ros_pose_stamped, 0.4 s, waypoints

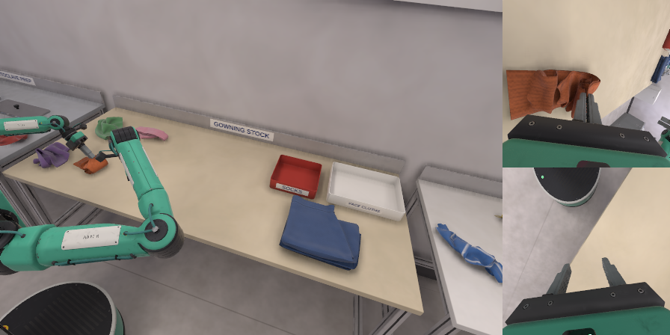R 469 -269 198, 1 1 -100, 59 81 1, 61. L 579 212 64, 10 -66 -74, 10 -73 67, 3. Base. Camera 12 -966 901, 70 35 -62, 49 -87 7
right_pose: {position: {x: 0.4686, y: -0.2687, z: 0.1982}, orientation: {x: 0.310, y: 0.951, z: 0.004, w: 0.002}}
right_gripper: {position: 0.0610}
left_pose: {position: {x: 0.5787, y: 0.2117, z: 0.0642}, orientation: {x: 0.931, y: 0.065, z: 0.029, w: 0.359}}
left_gripper: {position: 0.0027}
base: {forward: 0.0000, left: 0.0000, turn_left: 0.000}

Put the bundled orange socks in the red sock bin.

right_pose: {position: {x: 0.4685, y: -0.2687, z: 0.1982}, orientation: {x: 0.310, y: 0.951, z: 0.004, w: 0.001}}
left_pose: {position: {x: 0.5779, y: 0.2252, z: 0.0513}, orientation: {x: 0.908, y: 0.064, z: 0.031, w: 0.412}}
left_gripper: {position: 0.0002}
base: {forward: 0.0000, left: 0.0001, turn_left: 0.000}
